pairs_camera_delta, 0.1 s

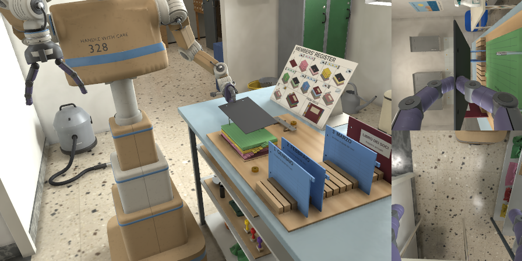R -392 -101 906, 10 88 46, 94 -24 26, 126, tips 0 -74 146, 0 74 147. L 163 -121 1358, 8 45 -89, 10 88 46, 0, tips 0 5 144, 0 -7 146. Base. Camera 679, -10 -88 -46

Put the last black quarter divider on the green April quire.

R: position x=+0 y=+0 z=+0 | L: position x=+2 y=+1 z=+0 rotation rx=-0.2 ry=+1.2 rz=+1.1 thumb thumb_x=+0 thumb_y=-26 thumb_z=-18 index index_x=+0 index_y=+39 index_z=-30 | base forward=+0 left=+0 turn_left=+0.0
